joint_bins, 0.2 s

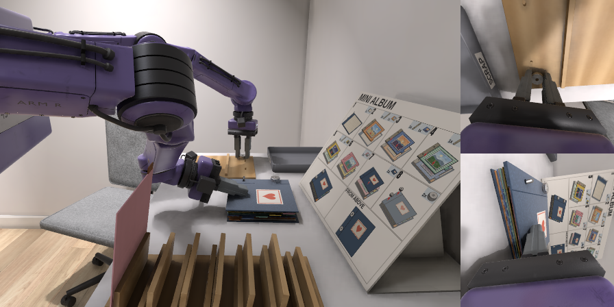R joints 85 -6 55 88 -14 105 3, 543 65 42, 93 -9 -37, 37 -3 93, 0. L joints 99 12 -9 38 29 -72 61, 648 395 25, 0 0 -100, -85 52 0, 24. Torso joints 737. Base. Camera 342 -581 348, 25 92 -30, 97 -26 0

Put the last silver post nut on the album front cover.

128 128 128 128 128 128 128 0 133 127 127 132 128 127 128 53 128 128 128 128
